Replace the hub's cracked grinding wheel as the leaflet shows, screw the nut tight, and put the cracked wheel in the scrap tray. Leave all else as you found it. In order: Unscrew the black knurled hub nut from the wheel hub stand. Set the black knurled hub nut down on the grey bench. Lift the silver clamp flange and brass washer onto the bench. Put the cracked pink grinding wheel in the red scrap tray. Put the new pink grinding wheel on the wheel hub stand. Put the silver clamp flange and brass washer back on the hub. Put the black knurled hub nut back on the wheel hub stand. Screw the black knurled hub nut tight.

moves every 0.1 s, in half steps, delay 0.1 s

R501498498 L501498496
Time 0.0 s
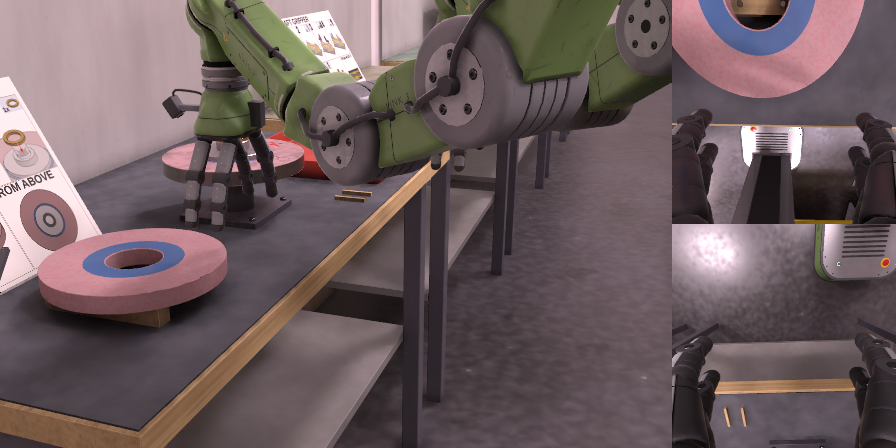C519 R553579552499600499463498407126t518426647i518574647m482574647r482426647e580543486 L469577490501600500536499593126t518574647i518426647m482426647r482574647e513543431

R497496497t500505500i500495500m500495500r500505500 L500498494
R489494496 L498498489
R478492496501500503500t500504500i500496500m500496500r500504500 L496496482
R468490499502500505500t500503501i500494502m500494502r500506502 L494496475
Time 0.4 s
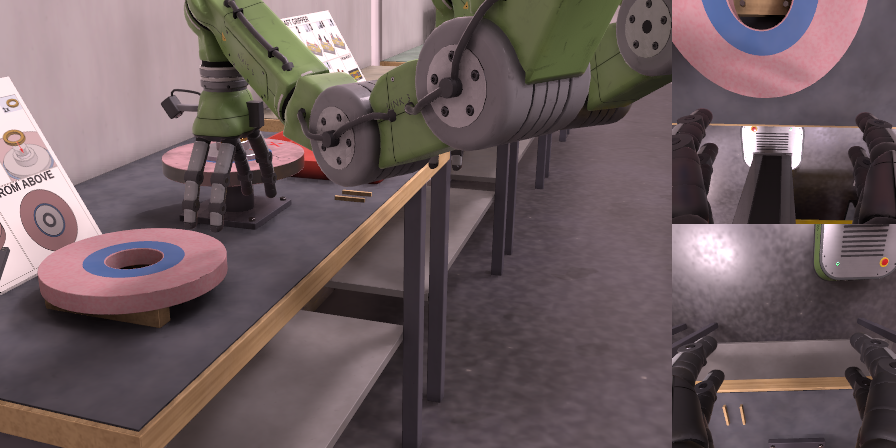C519 R550578552499600499463498407121t518431647i518568647m482568647r482432647e579543487 L468576488501600500536499593126t518574647i518426647m482426647r482574647e513543430

R460486498502500505500t500511503i500483504m500483504r500517504 L490496469
R451484499502500505500t500501500i500498500m500498500r500502500 L488496464
R441480500502500505500t500505501i500492501m500492501r500508501 L486494457
R432480499502500507500t500494498i500509497m500509497r500491497 L484492450
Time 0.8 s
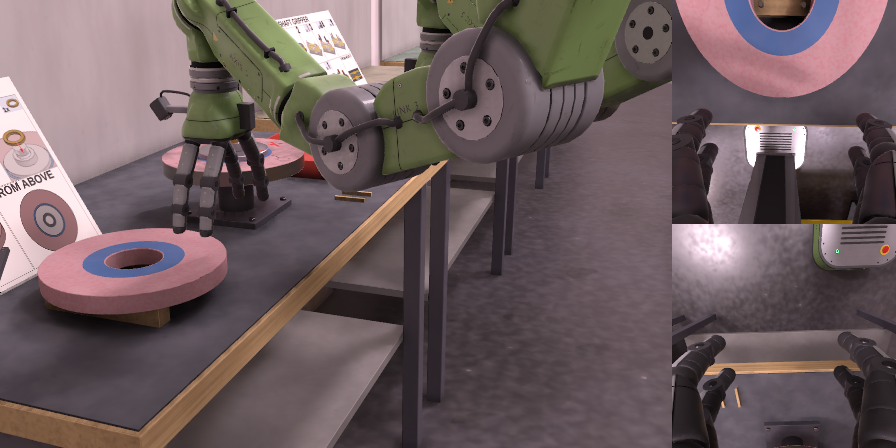C519 R539575552496600500463498407107t518436648i518560649m482560649r482440649e576542490 L466576480501600501536499593126t518574647i518426647m482426647r482574647e513542425

R429478498504500508500 L484492445
R427476495504500508500 L482494444
R428476487504500508500i500504499m500504499r500496499 L482492444
R431476479503500510500 L484494445
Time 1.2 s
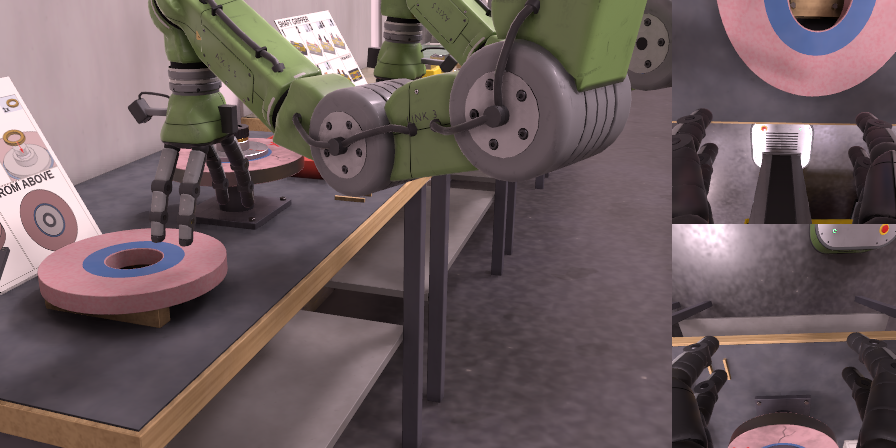C519 R525571552492600502463498407119t518432647i518567647m482567647r482433647e572541494 L462574470501600501536499593126t518574647i518426647m482426647r482574647e514541420

R434478470503500510500 L483494447
R437478462503500510500 L483494447
R442480454504500508500 L483492447
R450482446504500508500 L484492445
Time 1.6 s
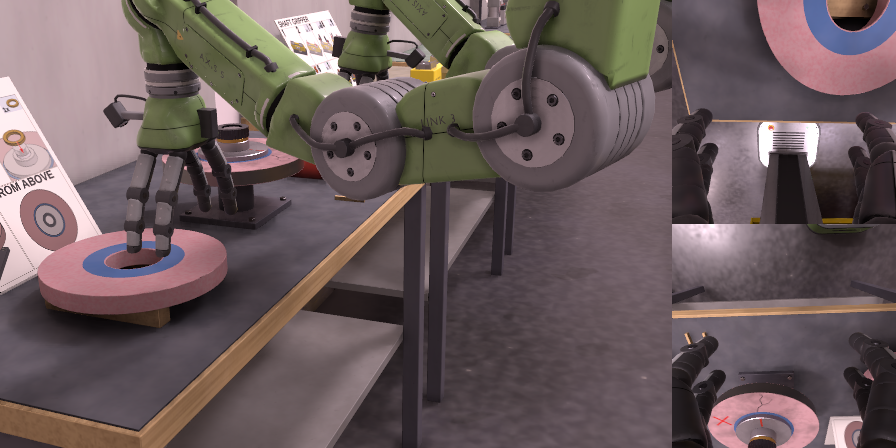C519 R510567545486599504463498407120t518432647i518568647m482568647r482432647e566541495 L458573459501600501536499593126t518574647i518426647m482426647r482574647e514540413

R453482441503500510500 L482492444
R459484436501500509500 L481492446
R462486433502498507500 L483492447
R461484433504498508500 L484492445
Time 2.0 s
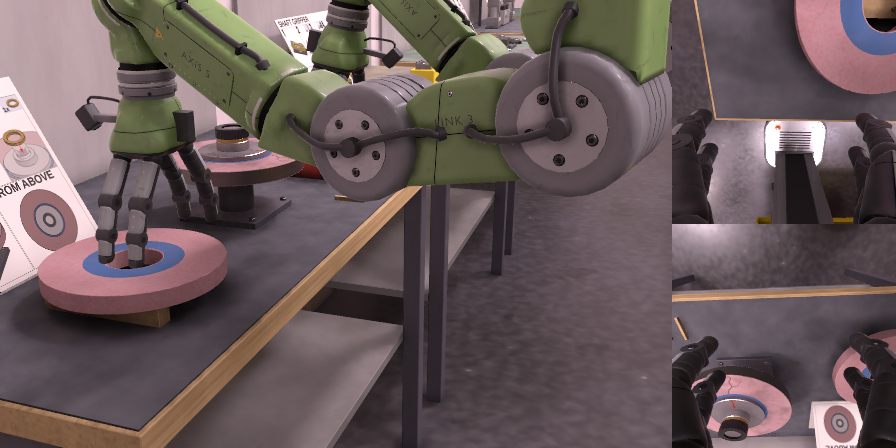C519 R500564533480598506463499407120t518432647i518568647m482568647r482432647e564543491 L454572448501600501536499593126t518574647i518426647m482426647r482574647e514538408

R461484433502500507500 L481492446
R462484435502500507500 L481494446
R460486434502500507500 L483494447
R461486433501500509500 L483494447
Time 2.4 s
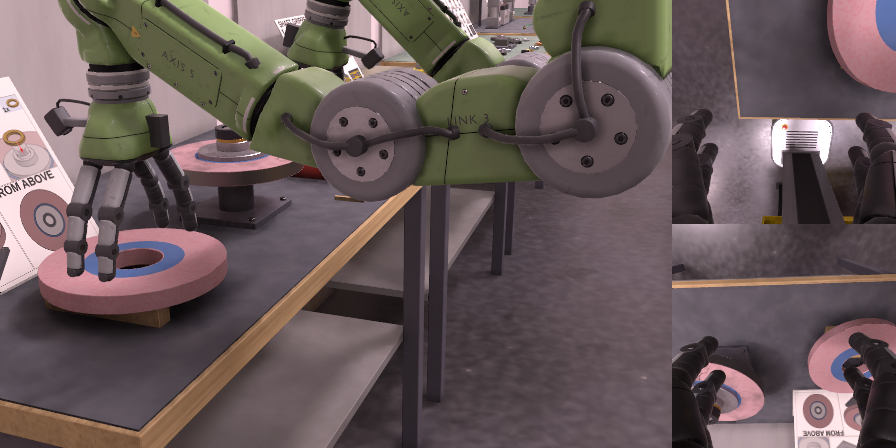C519 R489560517475596509463499407120t518432647i518568647m482568647r482432647e562545486 L449570435501600501536499593126t518574647i518426647m482426647r482574647e514536402

R462486433501500509500 L483492447
R462484435502500507500 L483492447
R462484435502500507500 L483492447
R462486433502498507500 L483492447
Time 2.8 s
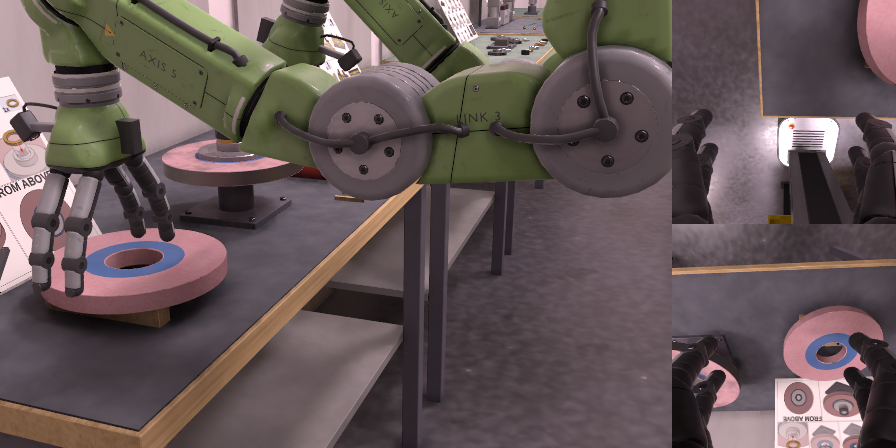C519 R480557502470595511463499407120t518432647i518568647m482568647r482432647e557546483 L445569423501600501536499593126t518574647i518426647m482426647r482574647e513535398

R462484433504498508500 L483492447
R462484435503500510500 L483492447
R462484435501500509500 L485492448
R462484433502500507500 L485494448
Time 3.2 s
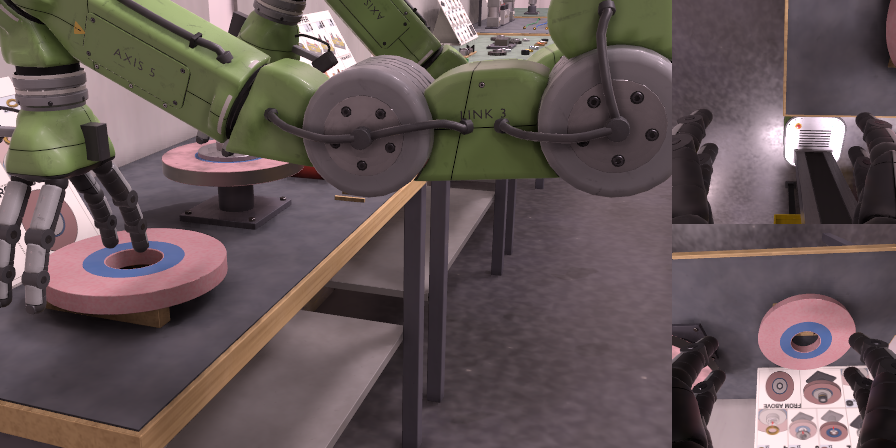C519 R473555490465593513463499407120t518432647i518568647m482568647r482432647e552546479 L442568413501600501536499593126t518574647i518426647m482426647r482574647e512533395

R465486438502498507500 L485494452
R469486444502498507500 L486494457
R474488454500500506500 L490494464
R479490463501500504500 L494494470
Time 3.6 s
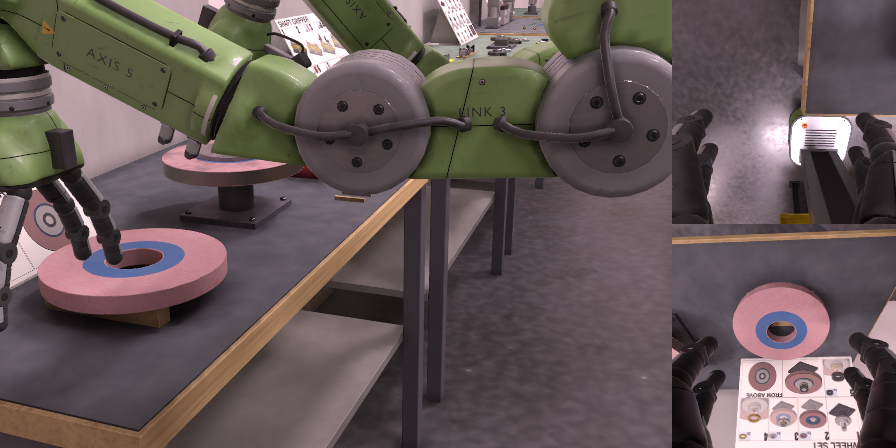C519 R464552476461591514463499407120t518432647i518568647m482568647r482432647e544546472 L438566402501600501536499593126t518574647i518426647m482426647r482574647e510531391

R486492474501500504500 L496494477
R490494481 L495494483
R495496490 L499496491
R499496496 L501498498
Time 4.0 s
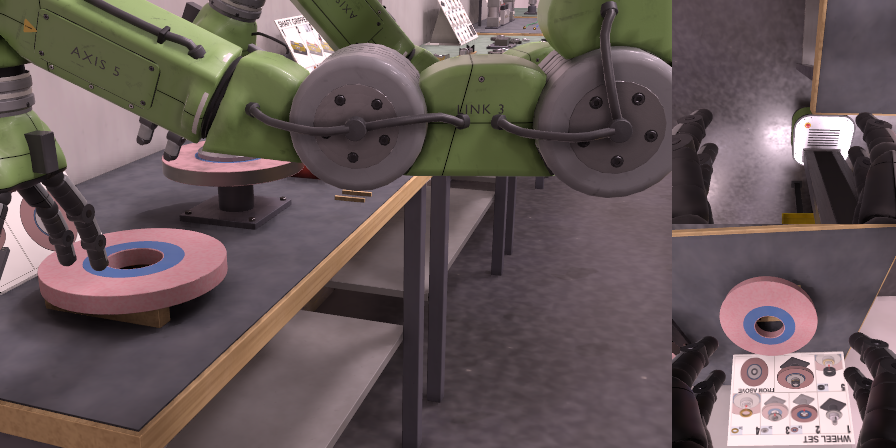C519 R461551471460590515463499407120t518432647i518568647m482568647r482432647e542545470 L436566398501600501536499593126t518574647i518426647m482426647r482574647e509530389

Re533466503 Le511464500
Re532468505
Re532468505
Re532468505
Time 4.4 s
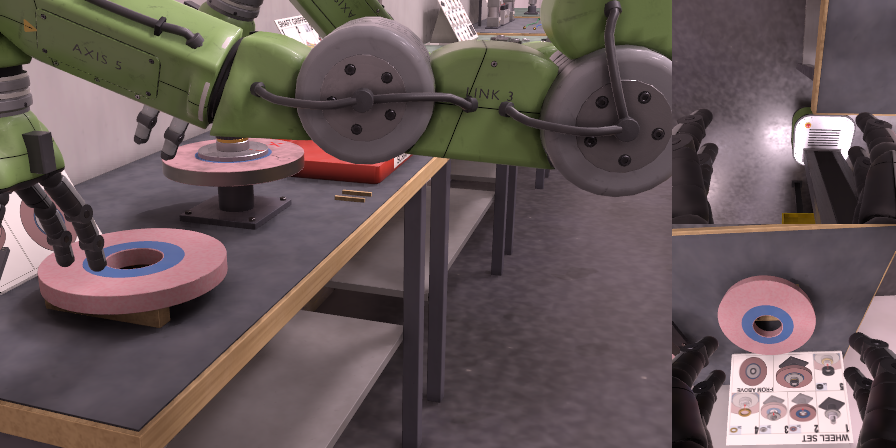C519 R461551471459590515463498407120t518432647i518568647m482568647r482432647e542545470 L436566398501600500536499593126t518574647i518426647m482426647r482574647e511525389

Re532466505
Re532466505
R504498501
R506498502 L506496502
R506498502e532468505
Re532466505
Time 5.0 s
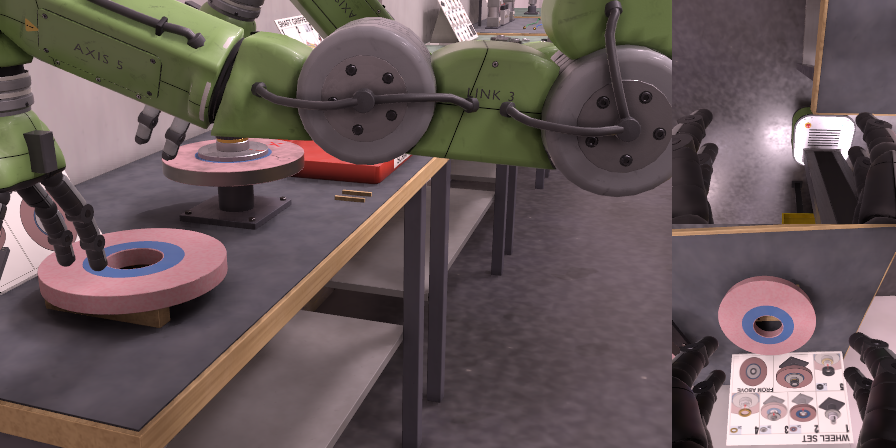C519 R461551471459590515463498407120t518432647i518568647m482568647r482432647e542545470 L437566398501600500536499593126t518574647i518426647m482426647r482574647e511525389

hold
hold
B500499500
B501495500
B503486500
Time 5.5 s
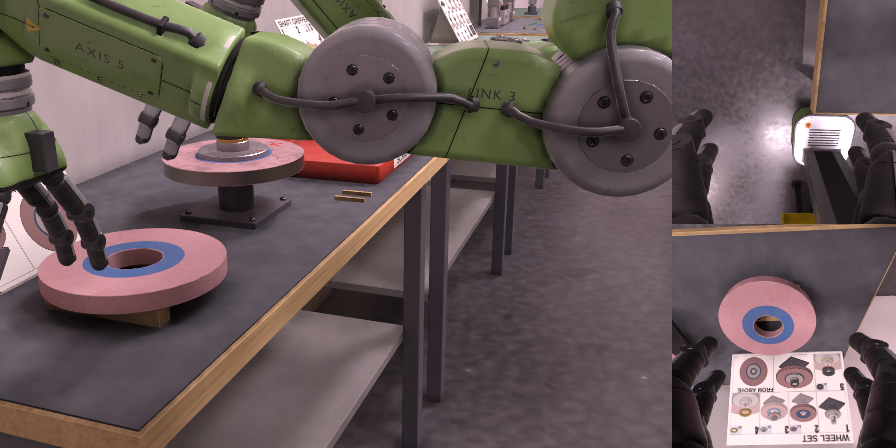C519 R461551471459590515463499407120t518432647i518568647m482568647r482432647e542545470 L437566398501600500536499593126t518574647i518426647m482426647r482574647e511525389

B505476500
R505498510499500502500 B507467500
L505496510 B509460500
B511452500
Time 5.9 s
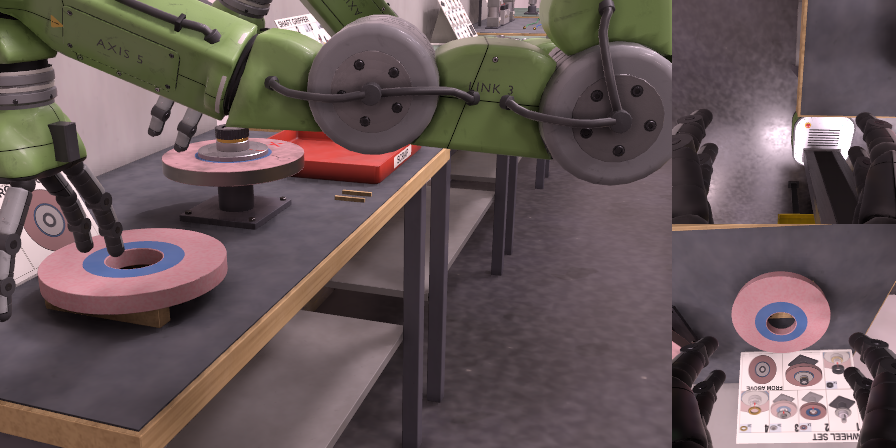C519 R463550482459590515463499407120t518432647i518568647m482568647r482432647e544545480 L439566410501600501536499593126t518574647i518426647m482426647r482574647e513525399

R503500503 B513446500
B514441500
B514437500
B514434500
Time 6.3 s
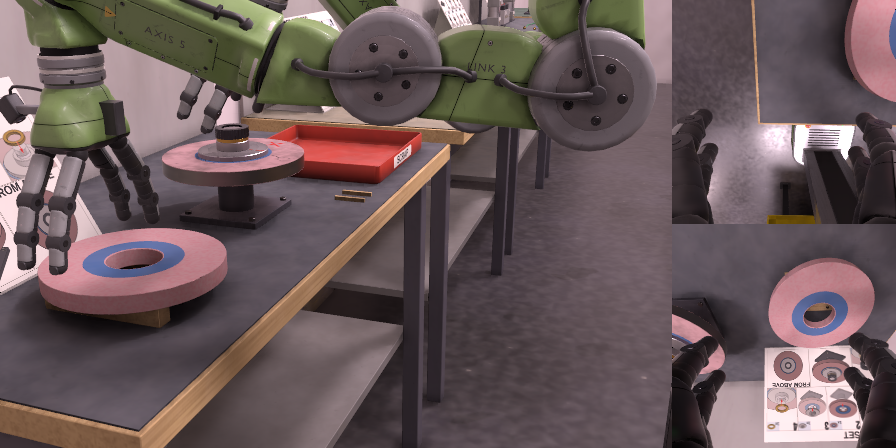C519 R466550507459590515463498407120t518432647i518568647m482568647r482432647e547546503 L442566434501600500536499593126t518574647i518426647m482426647r482574647e516525422

B514433499
B515433499
B515435500
B514438500
